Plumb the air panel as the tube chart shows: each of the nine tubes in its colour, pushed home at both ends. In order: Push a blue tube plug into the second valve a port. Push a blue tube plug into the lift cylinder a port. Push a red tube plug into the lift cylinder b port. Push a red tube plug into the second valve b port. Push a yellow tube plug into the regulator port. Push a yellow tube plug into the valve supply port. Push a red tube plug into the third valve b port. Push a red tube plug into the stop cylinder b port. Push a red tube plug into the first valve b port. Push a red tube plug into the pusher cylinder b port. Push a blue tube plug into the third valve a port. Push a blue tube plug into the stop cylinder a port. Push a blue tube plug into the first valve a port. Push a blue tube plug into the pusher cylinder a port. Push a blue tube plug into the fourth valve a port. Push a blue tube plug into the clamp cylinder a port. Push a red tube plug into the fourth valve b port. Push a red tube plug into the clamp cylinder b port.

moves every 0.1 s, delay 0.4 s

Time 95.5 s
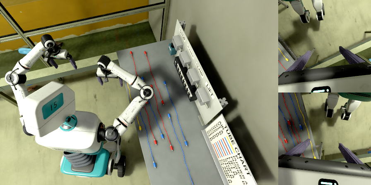C564 R435780412498600499400498504128e498744383 L357764434502600499400502502128e305728389

B548503565
B544502559
B540502553
R501500500 B534502546
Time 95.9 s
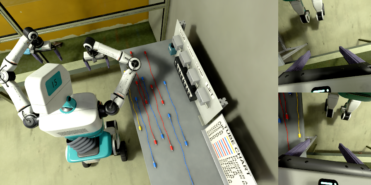C564 R408780444498600499402498480128e477744430 L327764447502600500402502479128e287728391

L500500500 B528501538
B522500530
B516500522
R501500499 L501500500 B509500513
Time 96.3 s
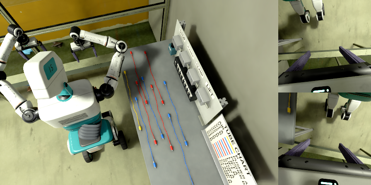C564 R385780463499600498407498464128e455745460 L304764453502600500407502463128e274728390

R501499499 L501499500 B503500504
L502499500 B501500496
B502500489
B504500484
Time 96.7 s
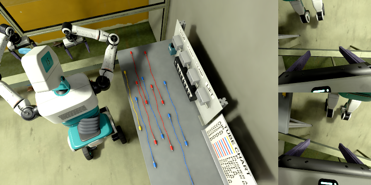C564 R375780470499600498409498458128e446745471 L295764454502600500410502457128e269728390

B506500478
R501500500 B507500472
B508500466
B509500461
